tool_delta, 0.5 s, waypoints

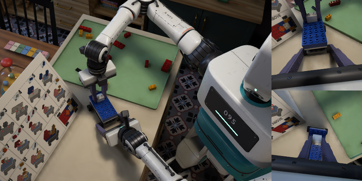R -90 1011 699, 0 100 1, 86 0 50, 31. L -48 1091 627, -39 64 66, 86 0 51, 89. Base. Camera 1110, 4 81 59, 100 -5 0

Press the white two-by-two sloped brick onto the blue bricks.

R503499503500499500470 L501500500500500500490 B500500500
